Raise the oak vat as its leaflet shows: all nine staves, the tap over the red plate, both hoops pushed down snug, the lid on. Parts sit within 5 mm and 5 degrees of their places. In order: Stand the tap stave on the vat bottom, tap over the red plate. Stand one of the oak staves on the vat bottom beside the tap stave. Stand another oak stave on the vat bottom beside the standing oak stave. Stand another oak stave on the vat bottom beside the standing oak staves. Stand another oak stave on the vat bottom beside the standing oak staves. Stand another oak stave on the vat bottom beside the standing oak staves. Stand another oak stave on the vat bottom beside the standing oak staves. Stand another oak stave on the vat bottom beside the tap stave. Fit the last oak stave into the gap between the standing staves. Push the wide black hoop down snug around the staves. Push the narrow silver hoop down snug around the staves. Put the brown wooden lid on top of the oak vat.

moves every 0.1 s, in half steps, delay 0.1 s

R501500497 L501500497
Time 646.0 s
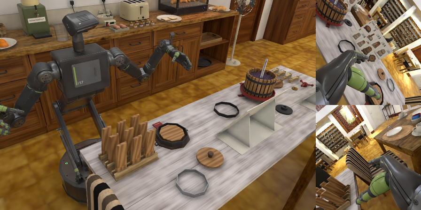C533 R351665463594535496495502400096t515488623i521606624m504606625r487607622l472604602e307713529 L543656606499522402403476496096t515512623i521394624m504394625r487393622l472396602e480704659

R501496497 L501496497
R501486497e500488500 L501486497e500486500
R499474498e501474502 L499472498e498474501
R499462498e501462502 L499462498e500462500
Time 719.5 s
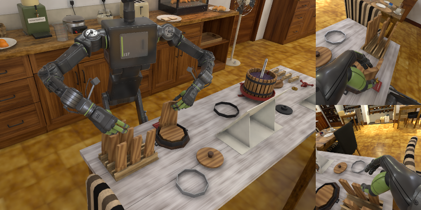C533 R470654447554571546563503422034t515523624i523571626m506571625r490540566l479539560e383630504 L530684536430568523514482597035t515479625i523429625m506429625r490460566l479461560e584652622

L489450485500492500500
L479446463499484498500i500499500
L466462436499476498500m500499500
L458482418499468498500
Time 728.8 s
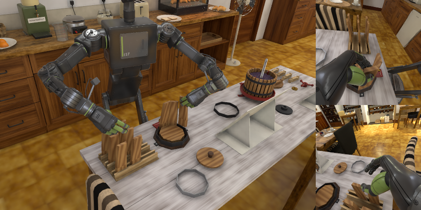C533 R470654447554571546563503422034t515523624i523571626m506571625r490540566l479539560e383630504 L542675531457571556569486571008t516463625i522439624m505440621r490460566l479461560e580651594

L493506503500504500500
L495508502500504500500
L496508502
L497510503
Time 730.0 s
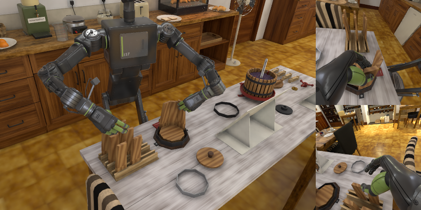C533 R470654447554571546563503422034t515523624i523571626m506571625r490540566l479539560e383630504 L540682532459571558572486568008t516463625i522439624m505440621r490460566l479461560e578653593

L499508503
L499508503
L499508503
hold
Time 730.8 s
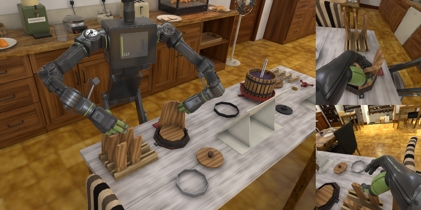C533 R470654447554571546563503422034t515523624i523571626m506571625r490540566l479539560e383630504 L540685532459571558572486568008t516463625i522440624m505440621r490460566l479461560e578654593

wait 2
Lt500491497i500504499m500504498
Lt500498500i500501500m500501500
L499496503t500501500i500498500m500498500
Lt500503500i500496500m500496500
L499496503t500508499i500493500m500493500
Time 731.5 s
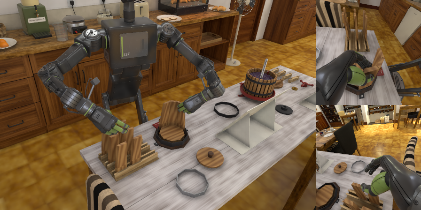C533 R470654447554571546563503422034t515523624i523571626m506571625r490540566l479539560e383630504 L540685531459571558572486568011t516464625i522439624m505439622r490460566l479461560e578654593

Lt500514499i501489501m501488502
Lt500511499i501493501m501492503
Li501498501m501498503
L501496502i501501501
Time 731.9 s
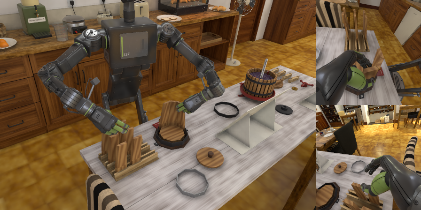C533 R470654447554571546563503422034t515523624i523571626m506571625r490540566l479539560e383630504 L539685532459571558572486568033t516476624i523428625m505428623r490460566l479461560e578654593

L501482502m501501501
L498466501
L487454495500492500500
L472450486500482500500
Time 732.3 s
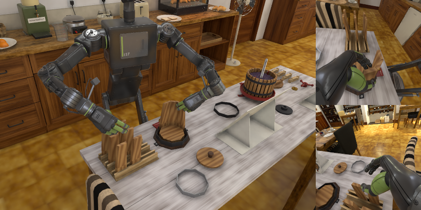C533 R470654447554571546563503422034t515523624i523571626m506571625r490540566l479539560e383630504 L539681531459571558572486568034t515478624i523429626m506429625r490460566l479461560e578653593

L457462478501472497500
L446480474501466497500
L441492472501464497500
L438494471499464498500
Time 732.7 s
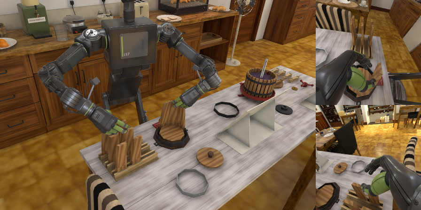C533 R470654447554571546563503422034t515523624i523571626m506571625r490540566l479539560e383630504 L531674526451571550558484580034t515478624i523429626m506429625r490460566l479461560e579653594

L436494470499462498500
L434494471499462498500
L436496470498462496500
L439498468498464496500
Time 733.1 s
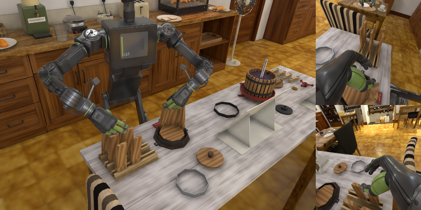C533 R470654447554571546563503422034t515523624i523571626m506571625r490540566l479539560e383630504 L517673519440572535534483593034t515478624i523429626m506429625r490460566l479461560e577656594

L440498470498464496500
L438496471499462498500
L438496471499462498500
L438496471498462496500
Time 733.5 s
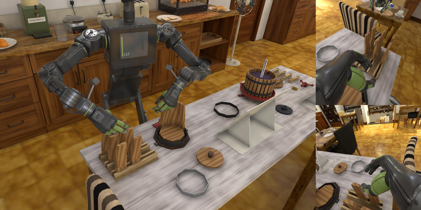C533 R470654447554571546563503422034t515523624i523571626m506571625r490540566l479539560e383630504 L503673511435574517507483598034t515478624i523429626m506429625r490460566l479461560e572659590

L438496469498462496500
L433494465498462496500
L430496462498464496500
L429496460498464496500
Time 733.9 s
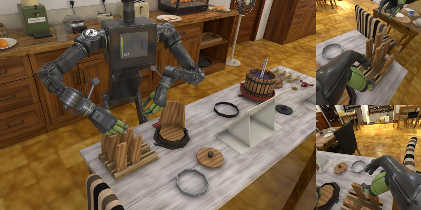C533 R469654447554571546563503422034t515523624i523571626m506571625r490540566l479539560e383630504 L489673503435576499480484597034t515478624i523429626m506429625r490460566l479461560e562664581

L425502462498462496500
L423504462498464495500e411508449
L430504468498468495500e416502455
L442500474497474497500e426496463
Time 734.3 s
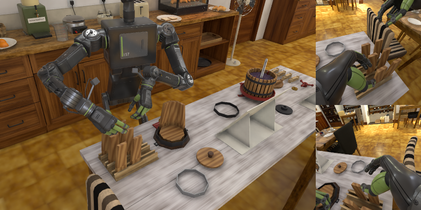C533 R469654447554571546563503422034t515523624i523571626m506571625r490540566l479539560e383630504 L473673493439577481455486588034t515478624i523429626m506429625r490460566l479461560e543668570

L456498481497480499500e447492471
L472498486499488498500e469486475
L489500494499494498500e486490484
hold
